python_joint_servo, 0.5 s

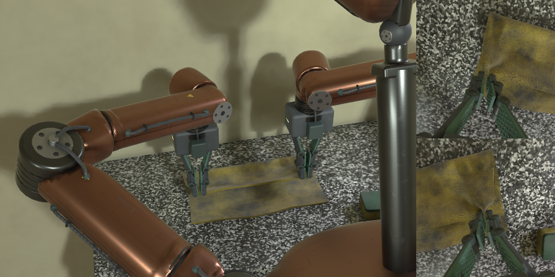R joints 129 53 -90 108 110 -79 80, 653 -42 62, 6 0 -100, 0 -100 0, 4. L joints 129 75 -96 117 109 -80 65, 653 212 62, 6 0 -100, 0 -100 0, 6. Torso joints 117. Camera -415 348 929, 82 -13 -56, -19 -98 -5
right.servo_j([2.259, 0.920, -1.576, 1.891, 1.919, -1.387, 1.391])
right.gripper.move(0.004)
left.servo_j([2.249, 1.301, -1.668, 2.033, 1.904, -1.388, 1.138])
left.gripper.move(0.006)
torso.move(0.117)

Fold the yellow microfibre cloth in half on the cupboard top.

right.servo_j([2.258, 0.920, -1.574, 1.890, 1.926, -1.390, 1.390])
left.servo_j([2.248, 1.299, -1.666, 2.029, 1.914, -1.395, 1.134])
left.gripper.move(0.005)
